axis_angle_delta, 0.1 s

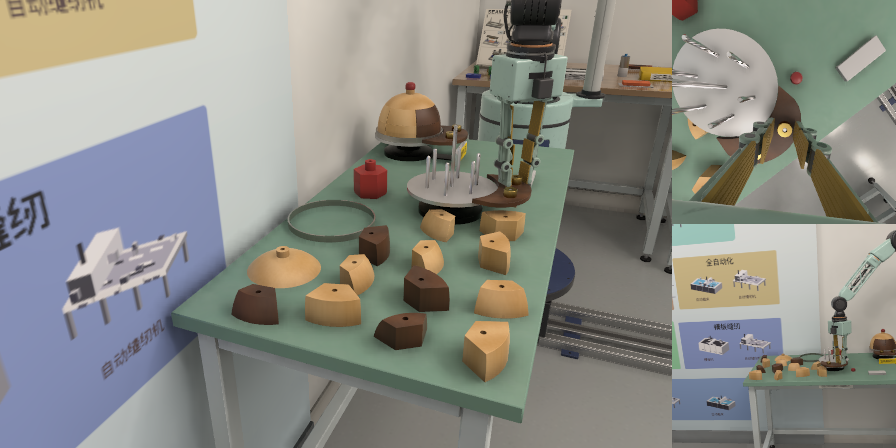R 772 -162 97, 0 0 -100, -42 91 0, 37. Base. Camera 1923 -397 512, -90 -12 -43, -12 99 -2

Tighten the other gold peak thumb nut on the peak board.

rotation: 0.00 0.00 1.00 19.5
